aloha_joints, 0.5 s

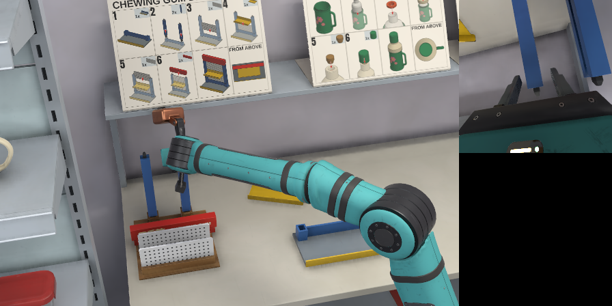R joints -65 21 78 -52 45 68, 576 807 227, 77 33 -55, -39 92 0, 60. Camera -787 335 1168, 81 20 -55, 21 -98 -4
[-1.134, 0.370, 1.363, -0.912, 0.789, 1.191, 0.54]

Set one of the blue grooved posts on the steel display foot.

[-1.127, 0.381, 1.353, -0.905, 0.782, 1.186, 0.30]
